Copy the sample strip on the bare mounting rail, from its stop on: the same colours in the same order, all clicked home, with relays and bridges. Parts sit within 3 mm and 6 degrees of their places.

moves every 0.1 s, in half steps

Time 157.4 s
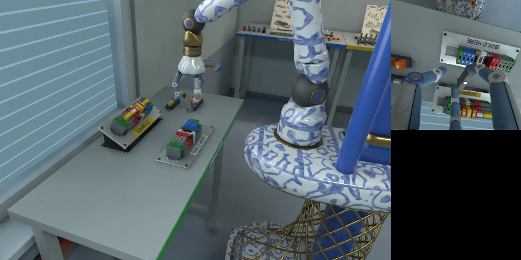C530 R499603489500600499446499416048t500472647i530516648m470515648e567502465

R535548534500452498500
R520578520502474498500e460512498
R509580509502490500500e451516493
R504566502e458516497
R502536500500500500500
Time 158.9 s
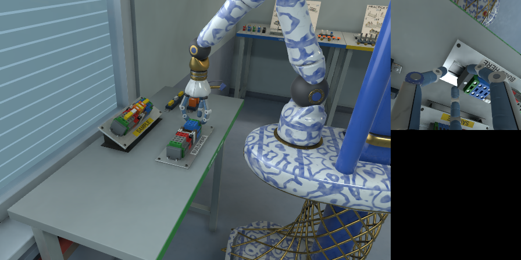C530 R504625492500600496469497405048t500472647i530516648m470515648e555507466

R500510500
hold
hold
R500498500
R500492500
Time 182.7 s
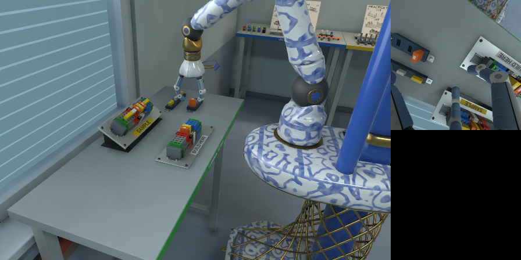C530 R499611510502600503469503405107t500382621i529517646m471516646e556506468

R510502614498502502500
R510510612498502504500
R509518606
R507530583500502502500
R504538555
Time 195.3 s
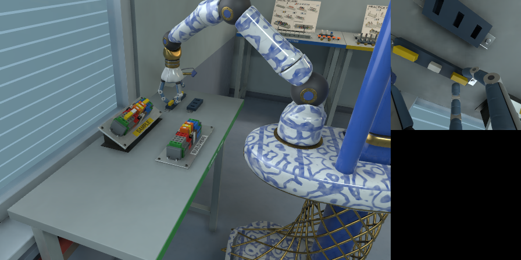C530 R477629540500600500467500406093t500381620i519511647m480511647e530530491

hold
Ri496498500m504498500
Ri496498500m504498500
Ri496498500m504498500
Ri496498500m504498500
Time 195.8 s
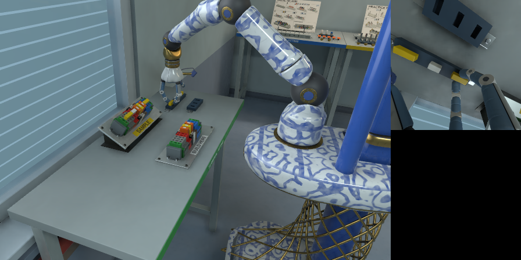C530 R477629540500600500467500406085t500381620i513508648m486508648e530530491

Ri496497500m504498500
hold
Ri496497499m504498500
Ri495497498m505498499
Ri495498499
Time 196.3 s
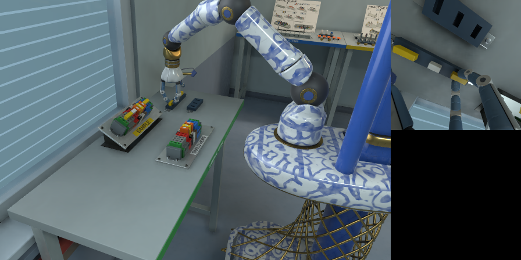C530 R477629540500600500467500406082t500381620i511506648m487507650e530530490

hold
R500490502
R500474500
R501448492
R502428480e521468474
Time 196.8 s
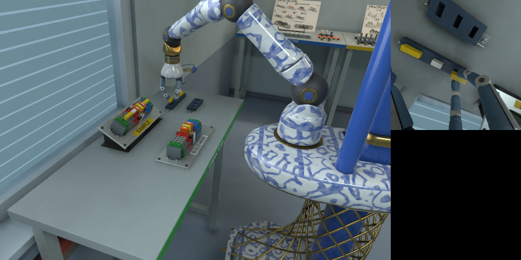C530 R477623539500600500467500406081t500381620i511505649m487506649e532527489

R507426452e527458459
R510436425498500500500e536452448
R512454407
R513474397
R514490393
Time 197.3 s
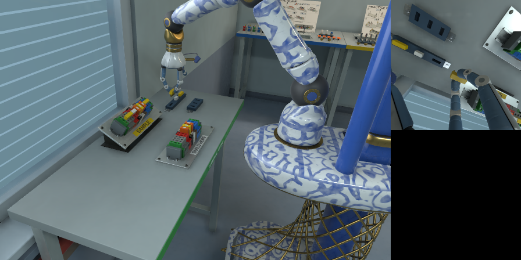C530 R480608519499600500467500406081t500381620i511505649m487506649e542515476

R514496391
R516498391
R514500391
R514500393
R514500393
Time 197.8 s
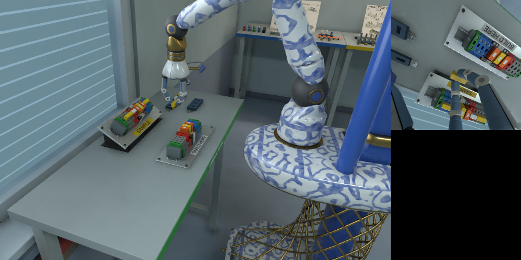C530 R485608489499600500467500406081t500381620i511505649m487506649e553508465

R516500393
R514502391
R514506393498498500500
R513512399
R510524423
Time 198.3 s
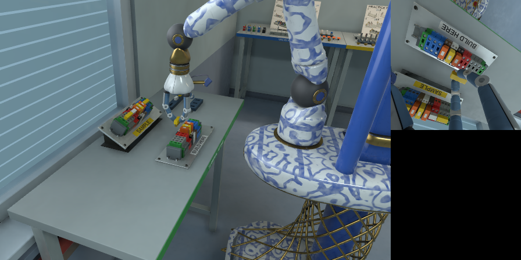C530 R490609459500600500468500405081t500381620i511505649m487506649e559505457

R507530451
R503520476
hold
R500500500
hold
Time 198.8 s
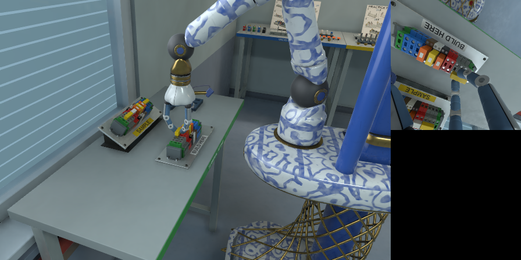C530 R491614452500600500468500405081t500381620i511505649m487506649e558506455

R500500500
R500502498501504494500e489506487
R498504498501508490500
R498506498501506492500
R500508500
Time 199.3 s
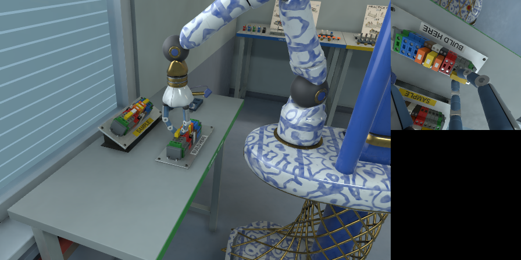C530 R491615452505600500464502407081t500381620i511505649m487506649e555507453

R502506500
R500506500
R500506500
R500504500
hold
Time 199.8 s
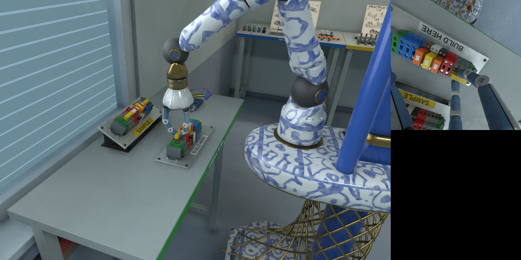C530 R491616452505600500464502407081t500381620i511505649m487506649e554508453

hold
R500506500
R502510500
R500510500
R500508500
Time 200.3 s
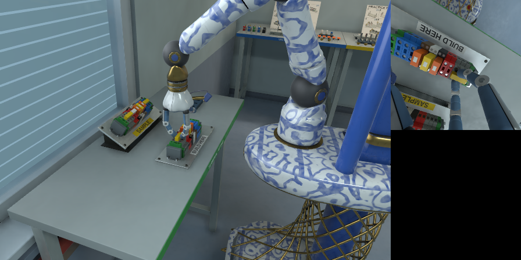C530 R491619452505600500464502407081t500381620i511505649m487506649e553508452

hold
R500502500
hold
hold
Ri504502500m496502500
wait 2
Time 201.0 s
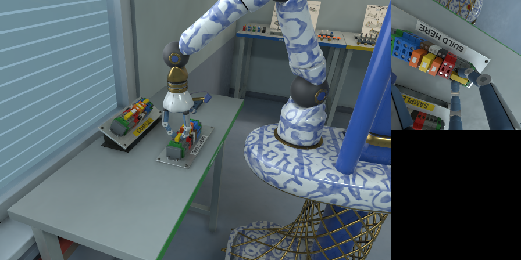C530 R491619452505600500464502407084t500381620i514506649m485507649e553509452

Ri504503500m496503500
Ri504503501m495504501
Ri503502501m494504502
Rm493504503
Rm495503502
hold
Rm497502502
Rm498501502
Rm498500502
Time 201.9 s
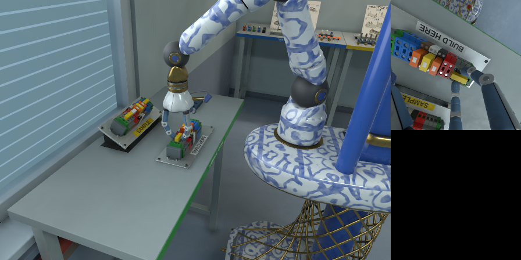C530 R491619452505600500464502407090t500381620i518509650m483509650e553509452

R500498502
R499478508m497500501
R498458522
R498458558i501501499m497502499
R494468592500498502500i503503500m497503500
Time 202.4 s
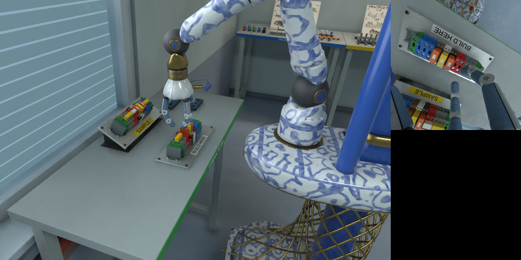C530 R490611461505600500464502407092t500381620i519509649m479510650e556507456

R492482608i503503500m497504500
R492492612i503503499m498503499
R494498612i502502499
R494500612502498502500i501501499
R492500612i499500499m501500499e475514527
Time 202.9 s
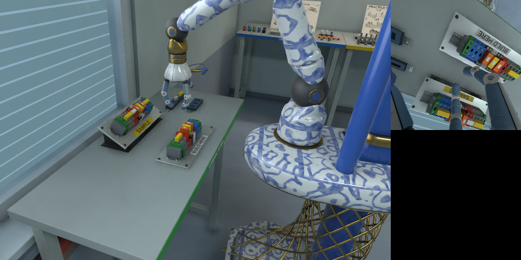C530 R487609492503600499466501406098t500381620i522512648m477513649e552508465

R492500612i498499499m502499499e468518531
R492500612502500502500i498499499m502499499e470520537
R494500612i499499499m502499499e469522543
R494500610502498502500m501499499e469526547
R492502610m501499498e468530551
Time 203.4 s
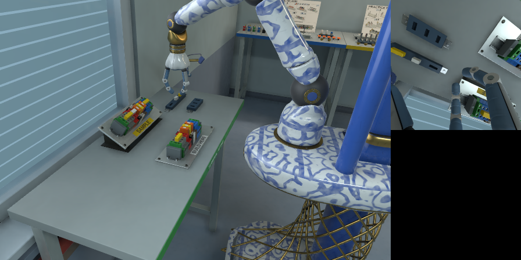C530 R484609523502600499467500406094t500381620i520511647m480512648e543514476

R492506610502500502500e468536557
R492514610e469542561
R493530604502500502500e469548563
R494546594502498504500e471552561
R495558564
